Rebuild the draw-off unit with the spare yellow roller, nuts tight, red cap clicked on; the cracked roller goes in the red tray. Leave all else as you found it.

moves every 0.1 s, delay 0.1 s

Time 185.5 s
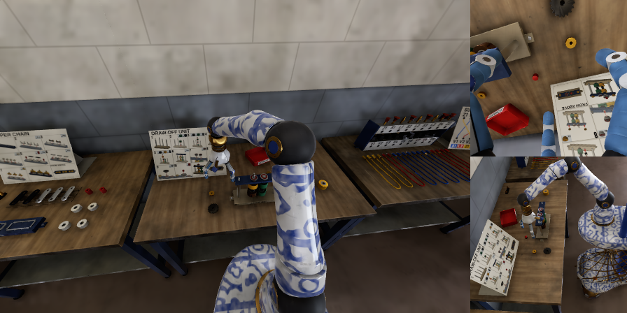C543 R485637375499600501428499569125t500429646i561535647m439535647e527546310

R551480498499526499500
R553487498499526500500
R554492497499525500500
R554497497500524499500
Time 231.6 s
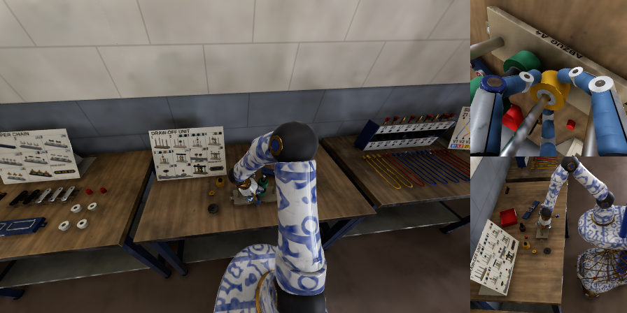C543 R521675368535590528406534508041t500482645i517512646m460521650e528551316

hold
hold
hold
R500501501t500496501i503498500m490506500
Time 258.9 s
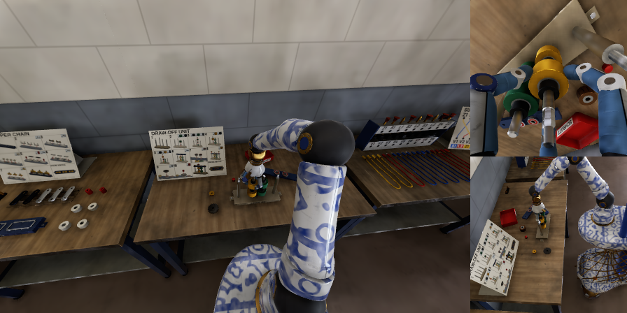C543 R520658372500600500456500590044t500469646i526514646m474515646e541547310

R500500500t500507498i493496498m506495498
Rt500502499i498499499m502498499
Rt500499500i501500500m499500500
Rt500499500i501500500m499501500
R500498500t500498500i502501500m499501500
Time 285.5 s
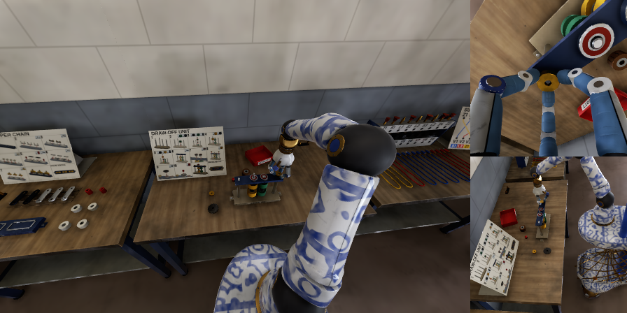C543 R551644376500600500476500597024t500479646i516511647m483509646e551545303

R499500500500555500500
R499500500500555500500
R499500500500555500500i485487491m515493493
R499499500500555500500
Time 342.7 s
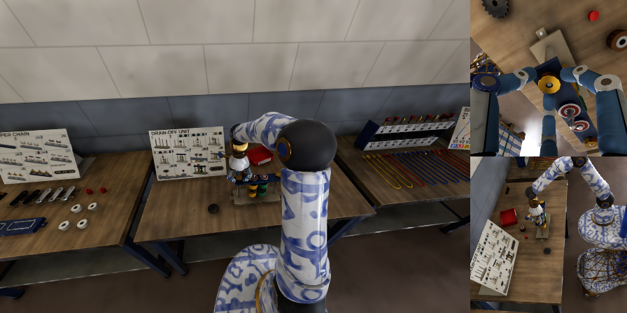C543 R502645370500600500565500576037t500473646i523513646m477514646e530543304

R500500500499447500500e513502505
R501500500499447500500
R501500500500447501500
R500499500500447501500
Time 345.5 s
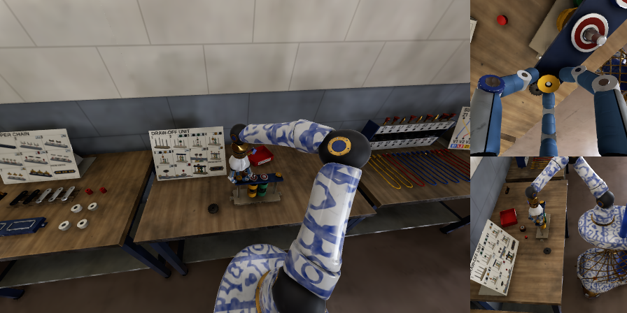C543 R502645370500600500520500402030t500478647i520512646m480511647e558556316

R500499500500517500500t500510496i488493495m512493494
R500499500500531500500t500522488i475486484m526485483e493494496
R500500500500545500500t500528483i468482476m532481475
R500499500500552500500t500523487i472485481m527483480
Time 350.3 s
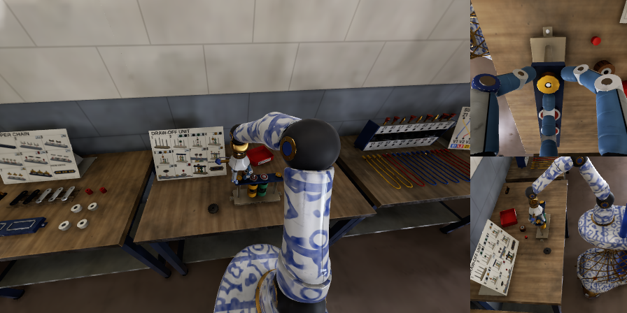C543 R502645370500600500522500597038t500473646i523513646m477514646e532543305

R501500500500447500500
R500499500500446500500t500499500
R500499499500446500500
R500500500499446500500
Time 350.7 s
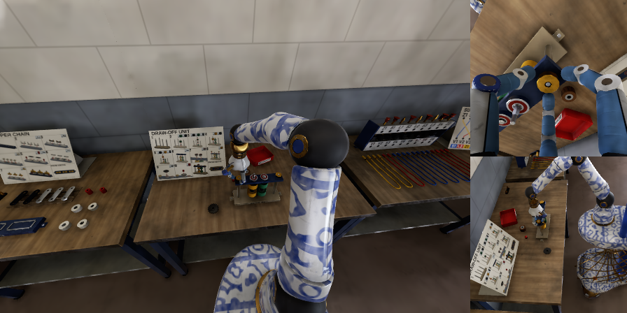C543 R502645370500600500447500585039t500472647i523513646m476514647e536544307

R500500500499446500500
R500500500500447500500e515505506
R501500500500446500500
R501500500500447500500
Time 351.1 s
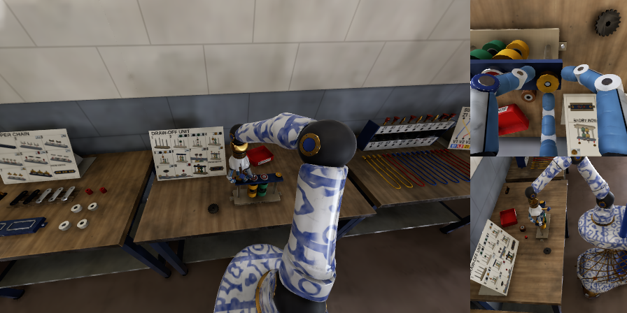C543 R502645370500600500402500522039t500472646i523513646m476514647e542546309

R500500500500447500500
R500500499499446500500
R500500500499446500500
R500500500500447501500
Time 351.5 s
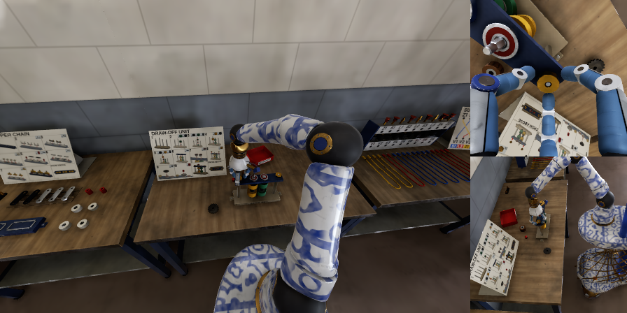C543 R502645370500600500416500446039t500472646i523513646m476514647e547549312

R500500500500446501500
R500500500500447500500e518512509
R500500500500447500500
R501500500500447500500
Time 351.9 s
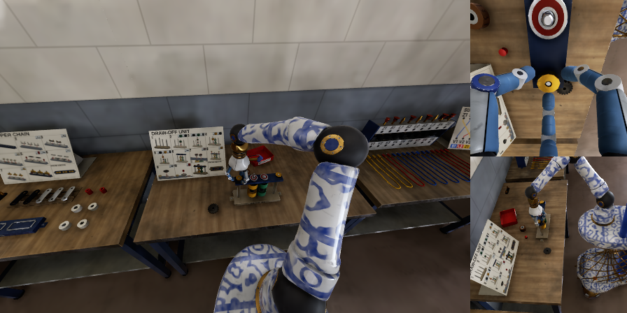C543 R502645370500600500479500402039t500472646i523513646m476514647e555554315

R501500499500450500500
R500500500500468500500
R500500500500488500500
hold
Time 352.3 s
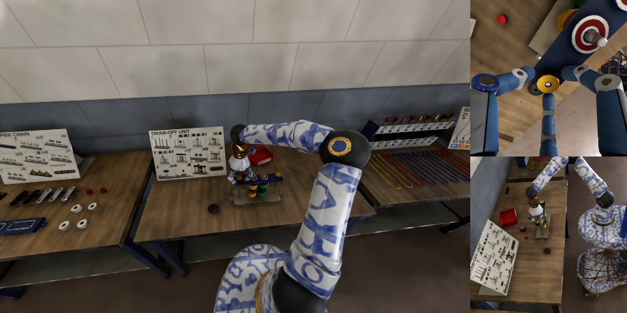C543 R502645370500600500527500404039t500472646i523513646m476514647e559557317

hold
R500500500500502500500t500502501i499499501m503498500
R500500500500503500500t500504501i497498501m505497500
R500500500500504500500t500505500
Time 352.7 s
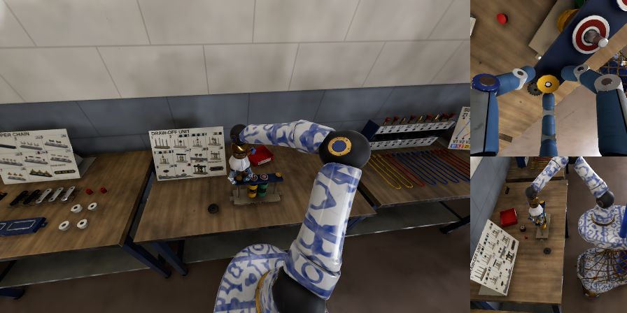C543 R502645370500600500525500403036t500473647i523513647m478513647e558557317

R500500500500507500500t500506500i495497500m505498500
R500500500500511500500t500506498i493496497m507496497
R500499500500517500500t500518492i478488488m522487488
R500499500500531500500t500519490i477487486m524486485
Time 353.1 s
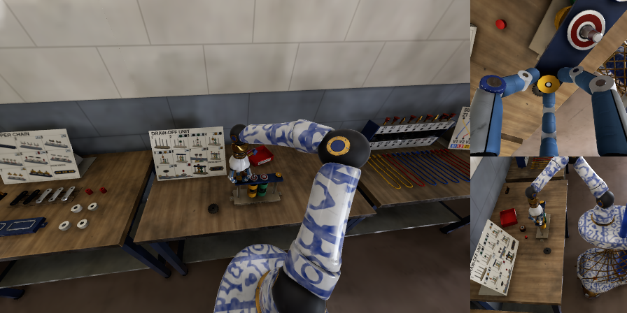C543 R502645370500600500509500400025t500479646i518510646m483511646e557555316

R500499500500545500500t500515493i482490490m518488489
R500499500500551500500t500515493i482491490m518487489
R500499500500553500500t500516492i478490488m519485487e486490493
R500499500500553500500t500519491i475489486m522484485
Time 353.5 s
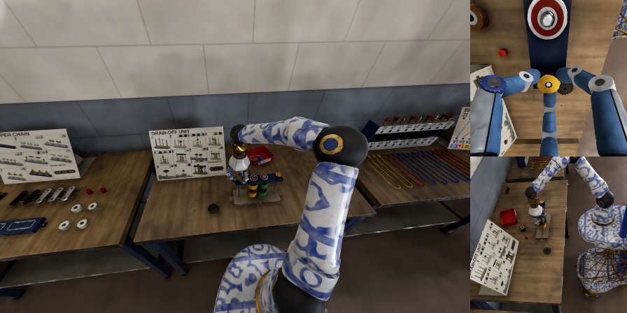C543 R502646370500600500443500418024t500480646i518509646m484511646e551551313

R500499500500553500500t500519490i475489485m523483484
R500499500500553499500
R500499500500553499500
R500498500500552500500m522484485
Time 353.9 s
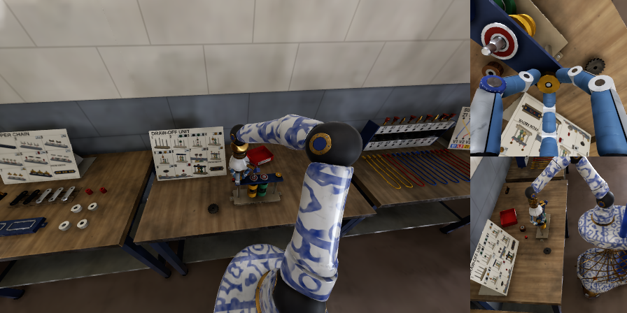C543 R502646370500600500402500483023t500480646i518509645m484511646e544547310

R500498499500552500500
R500499500500553500500
R500499500500554500500e490497495
R500498499500553500500
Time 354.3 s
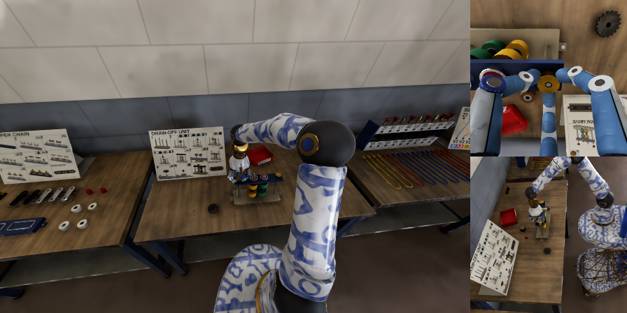C543 R502646370500600500417500557023t500480646i517509645m484510646e539545308

R500499499500553500500
R499499500500553499500
R499498500500552500500
R499499500500552500500
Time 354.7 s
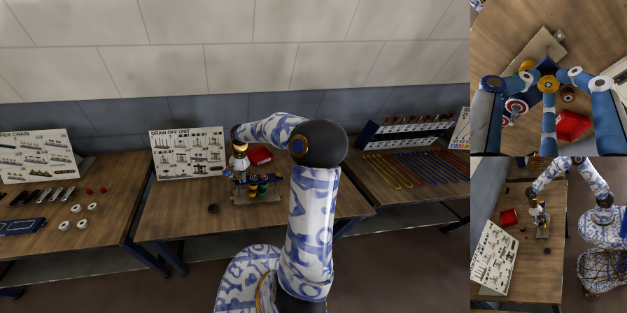C543 R502646370500600500480500598023t500480646i517509645m483510646e534544306

R499499499500553500500
R499498499500553500500i476490485m523483484
R499498500500553500500
R499499500500553500500
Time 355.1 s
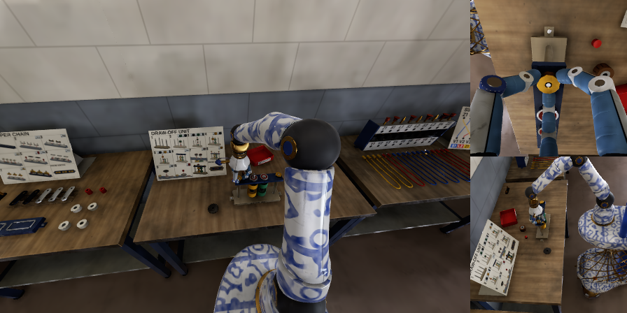C543 R502646370500600500554500584023t500480646i517510645m483510646e530543304

R499499500500554500500e494498498
R499498499500553499500t500520490i476488485m525483483
R499498499500553500500
R499499499500552500500i475487484m526483482
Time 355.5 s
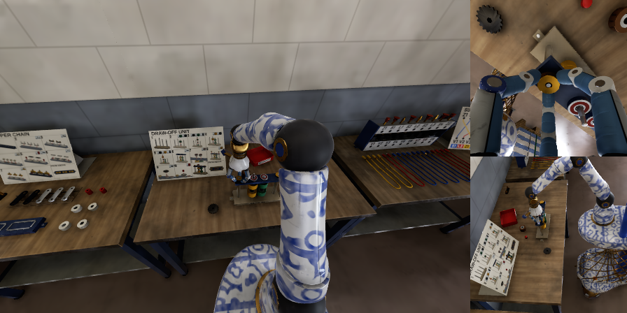C543 R502646370500600500598500521023t500481645i516510645m483510646e526543303

R499499500500553500500
R499498500500553499500t500519490i476487485m524483483
R499498499500549499500
R499499499500531500500t500518491i477488486m524484484
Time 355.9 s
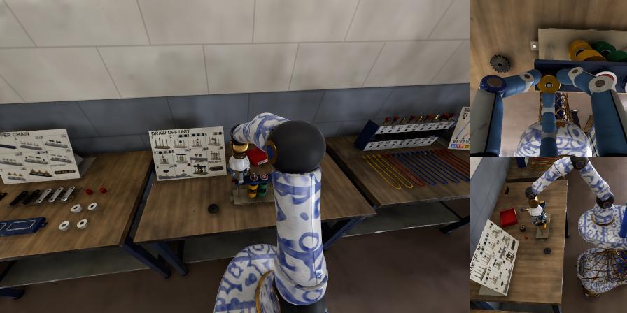C543 R502646370500600500586500448023t500481645i517510645m483510646e522543302

hold
R499498500500502500500
Rt500517491m522484485
hold
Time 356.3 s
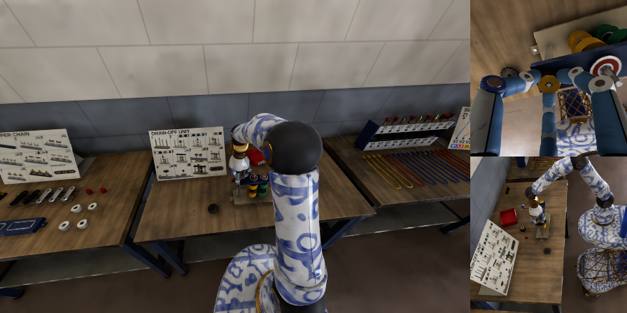C543 R502646370500600500579500439023t500481645i517510646m483510646e522543302

Rt500513494i482491491m517488490
R499499499501497500500t500504498i494497497m506496497
R499499499501495500500t500499500i501500500m500501500
R499499500500492500500t500499500i501500500m499501500
R500499500499487500500t500498500i501500500m498501500
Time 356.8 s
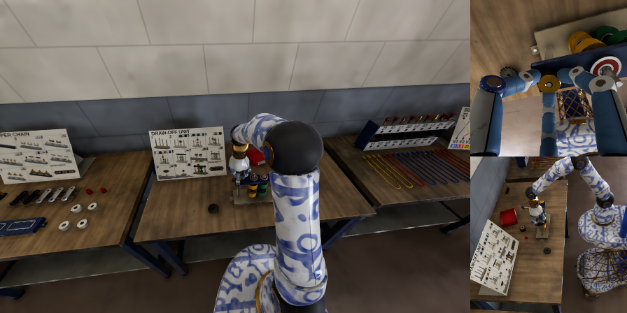C543 R502646370500600501582500442027t500479646i519511646m482511646e522542302

R500500500500472500500t500498500i501500500
R500500500500456500500t500495500i503501499m496502500
R500500500500448500500t500495500i504502499m495502500
R501500500500447500500i504502500m496502500
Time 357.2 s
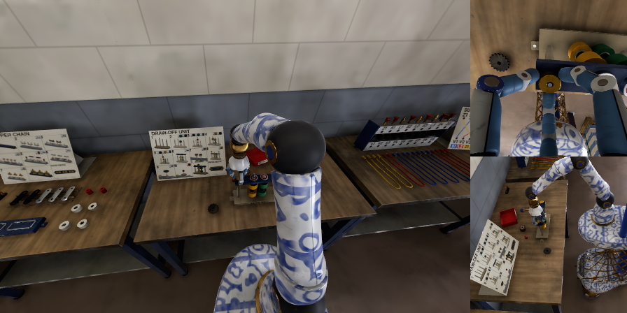C543 R502646370500600500599500487032t500476646i521512646m479512646e524543303

R501500500500447501500t500498501e513501503
R500499500500446501500t500499501
R500499500500446500500
R500500500500446500500t500499500
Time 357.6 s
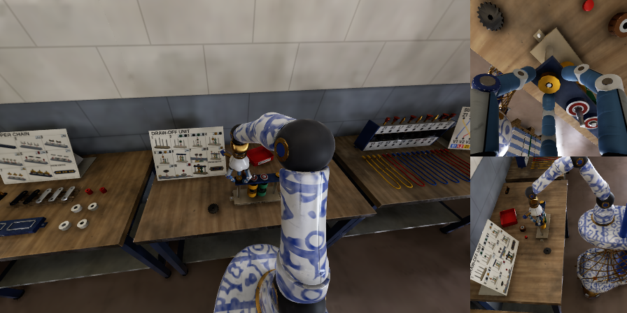C543 R502645370500600500579500561039t500473647i524514646m476514646e529543304

R500500500500447500500
R500500500500447500500
R500500499500447500500
R501500500499446500500e513503505
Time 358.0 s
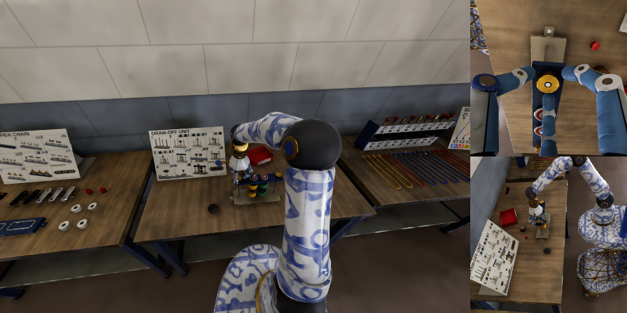C543 R502645370500600500513500599040t500472647i524514646m476514646e532543305

R501500500499447500500
R500500500500446500500
R499500500500446500500
R500500500500446500500
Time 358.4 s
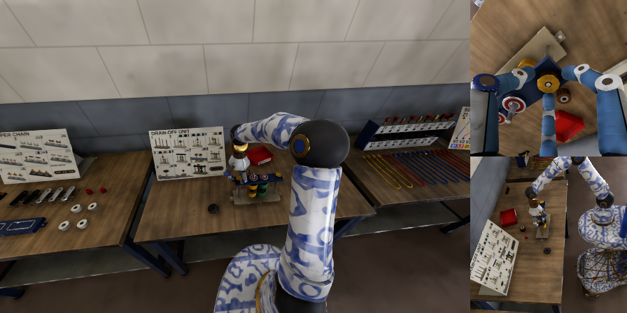C543 R502645370500600500438500579040t500472647i524514646m476514646e537545307

R501500500500447500500
R500500500500447500500e515505506
R500500500500446500500
R501500500500446500500
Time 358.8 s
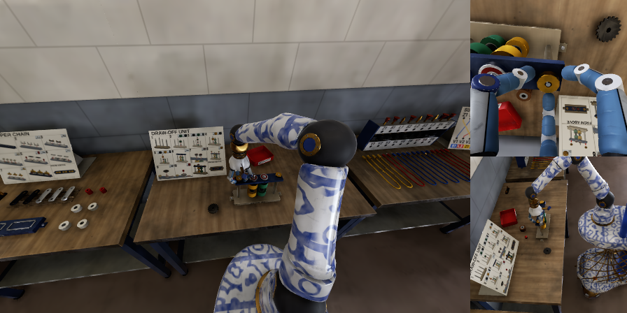C543 R502646370500600500401500512040t500472647i524514646m476514646e543547310

R500500499499446500500
R500500500499446500500
R500500500500447500500
R500500500500446500500e518510508
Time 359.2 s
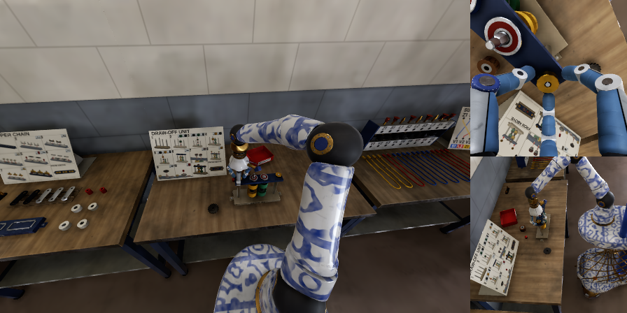C543 R502646370500600500422500438040t500472647i524514646m476514646e549550312

R500500499500447500500
R501500500500447500500
R500500500500446500500
R500500500500450500500
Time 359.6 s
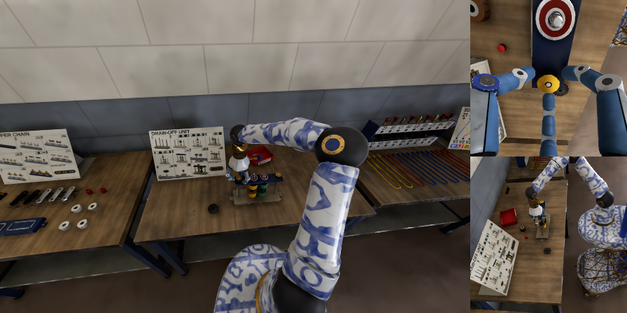C543 R502646370500600500489500401040t500472647i524514646m476514646e556555316

R500500500500469500500
R500500500499489500500
hold
R500500500500500500500
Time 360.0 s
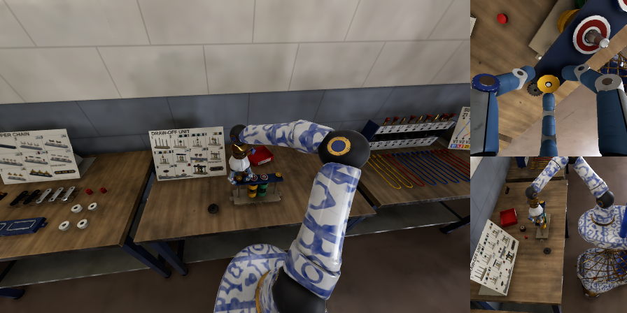C543 R502646370500600500527500404040t500472647i524514646m476514646e558557317

Rt500503500i498499500m502499500
R500499500500501500500t500508500i493497500m507496500
R500500500500503500500t500512500i490495500m510494500
R500500500500505500500t500511500i490495500m510494500
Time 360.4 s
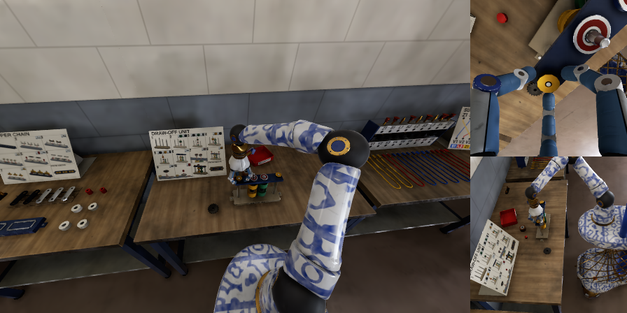C543 R502646370500600500526500403032t500477647i521512646m479512647e558557317

R500500500500507500500t500502499i497498499m503498499
R500500500500510500500t500509495i489493493m512493493
R500500500500517500500t500517490i479488486m521487485
R500500500500531500500t500520489i475486484m524485483
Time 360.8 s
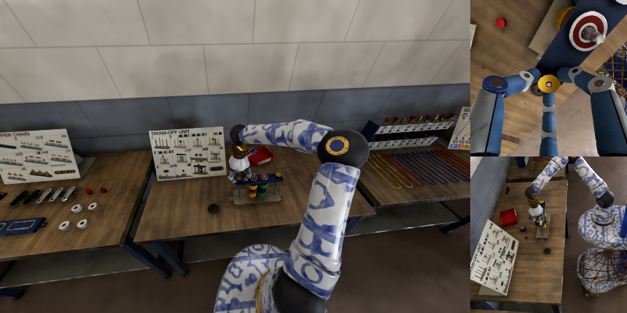C543 R502646370500600500513500401024t500480646i518510646m483511646e557556316

R501499500501544500500e490491493
R501499500501550500500i476487485
R500499499500552500500m522485485
R500499499500552500500
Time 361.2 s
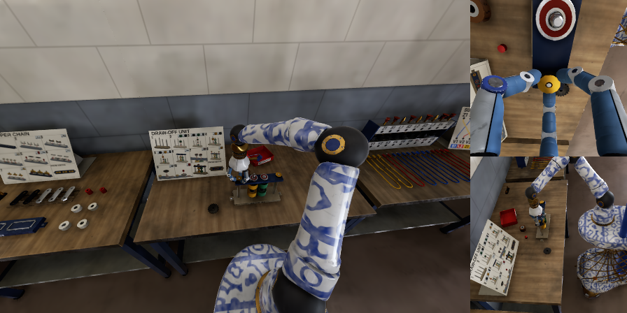C543 R502646370500600500452500412023t500481646i517510646m484510646e551551313

R500499500500552500500
R500499500500551500500
R500499500500552500500
R500498500500552500500
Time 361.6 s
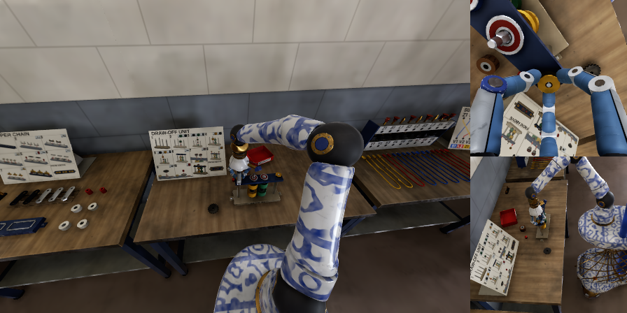C543 R502646370500600500405500470023t500481646i517510646m484510646e545548310

R500499500500552500500
R500499500500552500500
R500499499500552500500
R499499500500552500500e490497496
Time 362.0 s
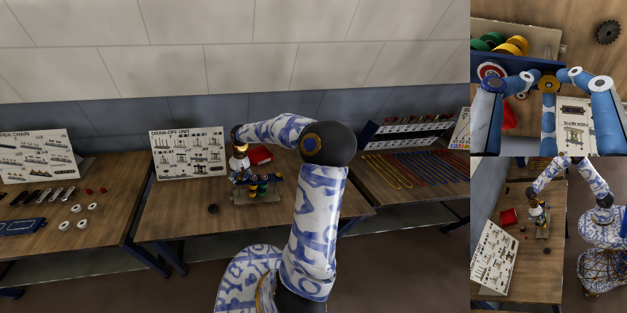C543 R502646370500600500411500545023t500481646i517509646m484510646e539545308

R499499500500552500500
R500499500500552500500
R499499500500552500500
R499499500500552500500
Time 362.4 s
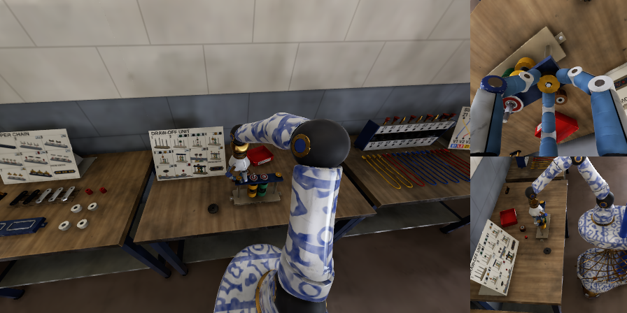C543 R502646370500600500467500594023t500481646i517509646m483510646e534544306

R499499500500551500500
R499499500500552499500
R499499500500550500500
R499499500500541500500
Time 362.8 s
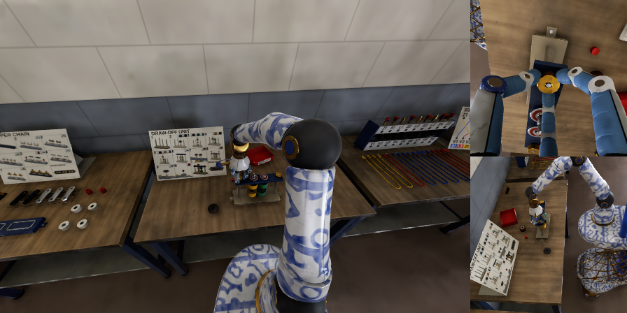C543 R502646370500600500540500591023t500481646i517510645m483510646e530543305

R500499500500530500500
R499499500500525500500
R499498500500523500500
R499498500500523500500
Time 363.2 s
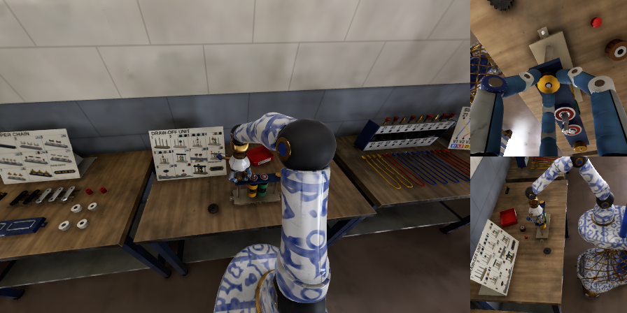C543 R502646370500600500576500565023t500481646i517510645m483510646e528543304

R499499500500523500500
R499499500500523500500e499499499
R499498500500524500500
R499498500500524500500i476488485m522484484
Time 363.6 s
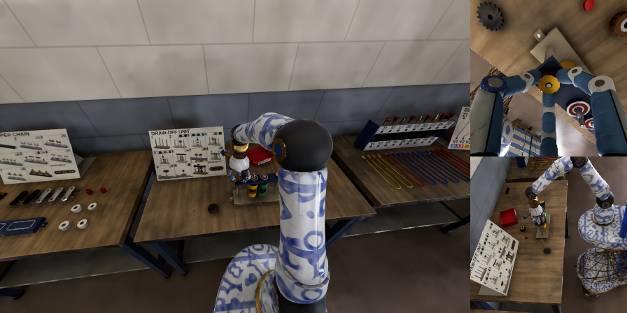C543 R502646370500600500594501535023t500481646i517509645m483510646e527543304

R499499500500523500500
R499499500500524500500
R499498500500524499500
R499498500500524499500
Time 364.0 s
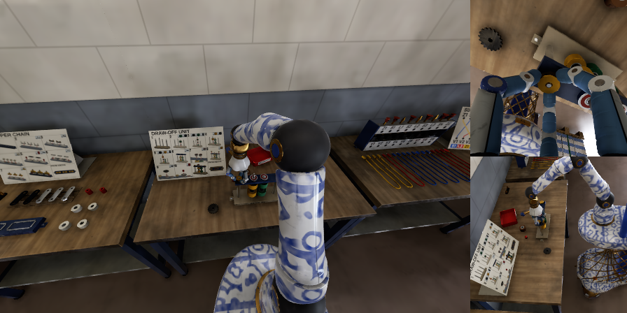C543 R502646370500600500600500501023t500481646i518509646m484511646e525543303

R499498500501522500500i474491485m520482485
R500498501501517500500m519480485
R500498501500512500500i472493484m518479485
R500499500500509500500i472494485m518477485
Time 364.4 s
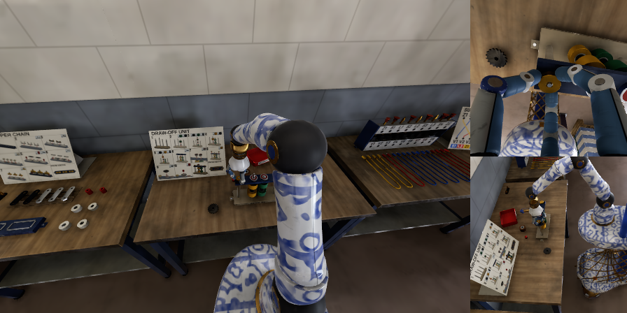C543 R502646370500600500596500473023t500481646i518507645m485514646e524543303

R499499499500508500500
R499498499500508500500i474496486m518475484
R499498499500508500500
R499498499500508500500i473498486m517473484
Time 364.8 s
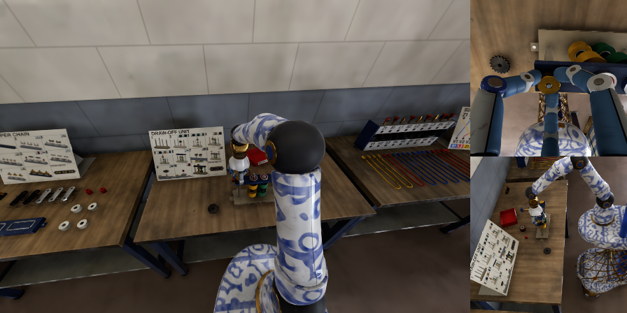C543 R502646370500600500592500462023t500481645i518506645m485515646e523543302

R499499499500508500500
R499499499500509500500i472499486m517472484
R499498498500509500500
R500500500500500500500i472501486m516471483
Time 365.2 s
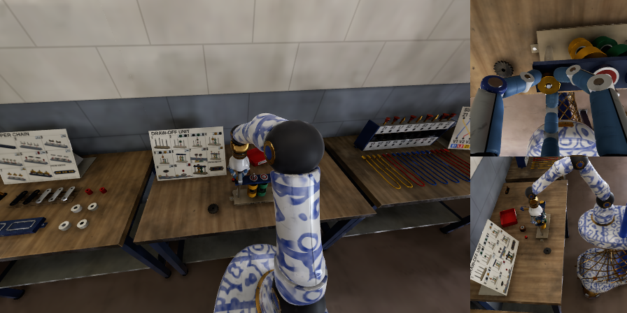C543 R502646370500600500587500451023t500481645i518506645m485515646e522543302

R500500500500496500500
hold
Ri472501486m517470482
hold
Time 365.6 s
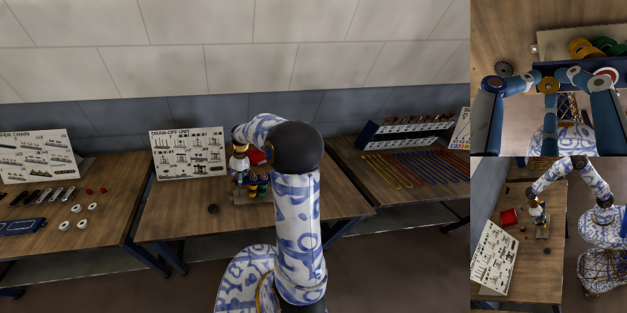C543 R502646371500600500589501454023t500482645i517508645m479507646e523543303

R501500499500500500500t501515492i471499484m525488484
R502499496t501510495i473493484m516510497
hold
Rt500512493i477492486m516508496
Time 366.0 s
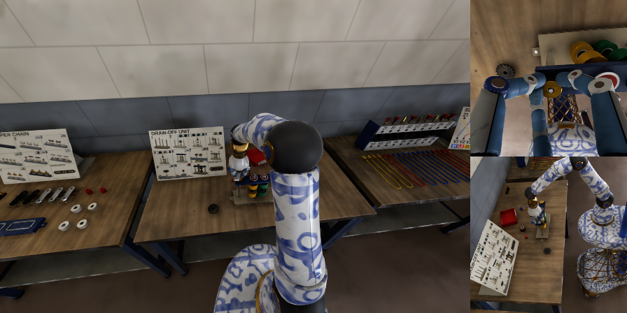C543 R501646372499600501589501454015t500487643i513512645m489488636e523543303

hold
Rt500509495i481492489m513504496
R503500493499499499500t500503499i492497497m504501499
R504500492499497499500t500499500i500501500m499500500
R503500492499494499500t500499500i500501500m499501501
R503500494499489500500t500500499i500503499m498503500
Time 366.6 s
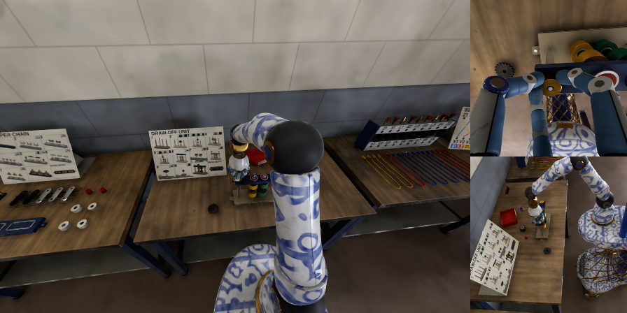C543 R502646371500600501590501457021t500483645i517511646m488487636e523543302

R502500495499476500500t500501499i499503499m498503501
R502501496500460500500t500498499i502503499m493507503
R502501497500452499500t500493500i506503500m488516508
R502500498500450499500t500491501i508502501m486525510
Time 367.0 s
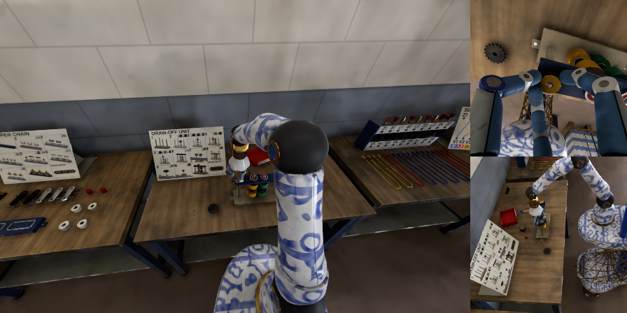C543 R502646370500600501600500505027t500479645i520515645m483492638e525542303

R502500500500450500500t500490502i506500501m485526509
R501500500499450500500t500496502i502499501m494518505
R501500500499450500500t500499501m500505502
R500500500500451500500m504499500
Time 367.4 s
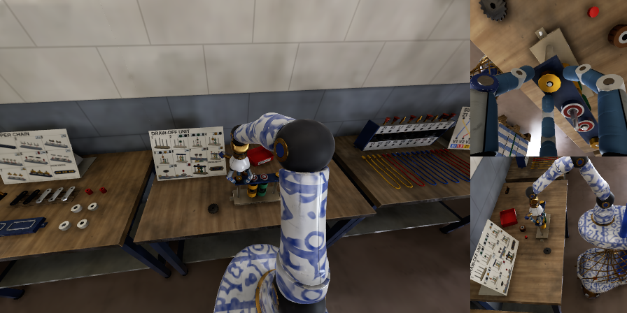C543 R502646370500600500571500571044t500471647i525515646m472517647e528543304

R500500500500452500500
R500500500500452500500m502498499e511502504
R500500500500451501500
R501500500500453501500
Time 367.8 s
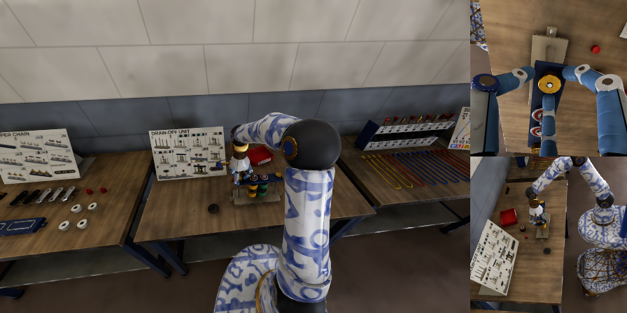C543 R502646370500600500506500600041t500472647i524515647m476514647e532543305

R500500500500469500500
hold
hold
hold
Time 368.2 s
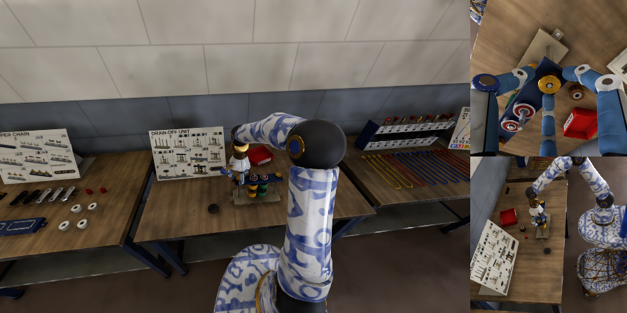C543 R502646370500600500479500598040t500472647i524515647m476514646e534544306

R500499500500501500500t500505500i496497500m504498500
R500498500500502500500t500511500i491494500m509495500
R500499500500504500500t500512500i490494500m510495500
R500499500500507500500t500508500
R500500500500511500500t500505497i492496496m507496496
